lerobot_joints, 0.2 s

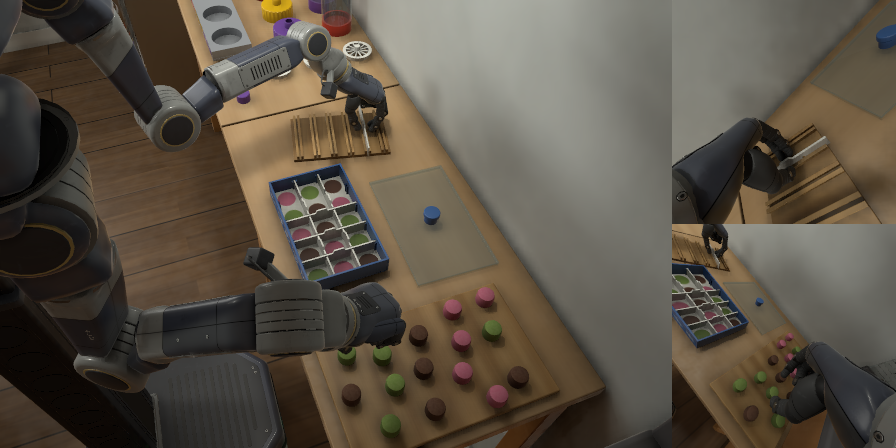R joints -4 2 33 123 28 -98 -42, 378 -260 163, 0 0 -100, 92 39 0, 18, tips 15 24 124, 15 70 125, 6 43 74, -10 40 66, -21 39 60. L joints 4 22 16 72 14 -61 -34, 569 276 30, 0 0 -100, -98 18 0, 14, tips 15 -33 124, 24 -61 126, 7 -61 125, -10 -41 66, -21 -39 59. Torso joints 726. Base. Camera 249 -578 852, 18 59 -79, 96 -29 0
{"right_j1.pos": -4.0, "right_j2.pos": 1.7, "right_j3.pos": 33.3, "right_j4.pos": 122.7, "right_j5.pos": 27.9, "right_j6.pos": -98.4, "right_j7.pos": -41.8, "right_grip.pos": 19, "right_thumb_x.pos": 15.0, "right_thumb_y.pos": 23.7, "right_thumb_z.pos": 124.4, "right_index_x.pos": 14.9, "right_index_y.pos": 70.2, "right_index_z.pos": 125.2, "right_middle_x.pos": 6.3, "right_middle_y.pos": 43.3, "right_middle_z.pos": 74.1, "right_ring_x.pos": -10.2, "right_ring_y.pos": 40.1, "right_ring_z.pos": 66.4, "right_little_x.pos": -21.4, "right_little_y.pos": 39.4, "right_little_z.pos": 59.6, "left_j1.pos": 3.9, "left_j2.pos": 22.3, "left_j3.pos": 15.9, "left_j4.pos": 71.6, "left_j5.pos": 13.5, "left_j6.pos": -61.2, "left_j7.pos": -33.6, "left_grip.pos": 14, "left_thumb_x.pos": 14.9, "left_thumb_y.pos": -32.7, "left_thumb_z.pos": 124.3, "left_index_x.pos": 23.5, "left_index_y.pos": -61.0, "left_index_z.pos": 125.5, "left_middle_x.pos": 6.8, "left_middle_y.pos": -61.4, "left_middle_z.pos": 125.3, "left_ring_x.pos": -9.8, "left_ring_y.pos": -40.6, "left_ring_z.pos": 65.9, "left_little_x.pos": -21.3, "left_little_y.pos": -39.3, "left_little_z.pos": 59.4, "t1.pos": 726.3, "forward.pos": 0.0, "left.pos": 0.0, "turn_left.pos": 0.0}

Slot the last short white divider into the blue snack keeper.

{"right_j1.pos": -4.0, "right_j2.pos": 1.7, "right_j3.pos": 33.3, "right_j4.pos": 122.7, "right_j5.pos": 27.9, "right_j6.pos": -98.4, "right_j7.pos": -41.8, "right_grip.pos": 19, "right_thumb_x.pos": 15.2, "right_thumb_y.pos": 24.0, "right_thumb_z.pos": 124.5, "right_index_x.pos": 14.6, "right_index_y.pos": 70.4, "right_index_z.pos": 125.2, "right_middle_x.pos": 6.1, "right_middle_y.pos": 43.3, "right_middle_z.pos": 73.6, "right_ring_x.pos": -10.3, "right_ring_y.pos": 40.2, "right_ring_z.pos": 65.5, "right_little_x.pos": -21.2, "right_little_y.pos": 39.4, "right_little_z.pos": 59.8, "left_j1.pos": 3.9, "left_j2.pos": 22.3, "left_j3.pos": 15.8, "left_j4.pos": 71.7, "left_j5.pos": 13.5, "left_j6.pos": -61.2, "left_j7.pos": -33.6, "left_grip.pos": 4, "left_thumb_x.pos": 14.9, "left_thumb_y.pos": -37.7, "left_thumb_z.pos": 124.3, "left_index_x.pos": 23.5, "left_index_y.pos": -56.0, "left_index_z.pos": 125.6, "left_middle_x.pos": 5.8, "left_middle_y.pos": -56.4, "left_middle_z.pos": 125.3, "left_ring_x.pos": -9.8, "left_ring_y.pos": -40.6, "left_ring_z.pos": 66.0, "left_little_x.pos": -21.0, "left_little_y.pos": -39.3, "left_little_z.pos": 59.4, "t1.pos": 726.3, "forward.pos": 0.1, "left.pos": 0.0, "turn_left.pos": 0.0}
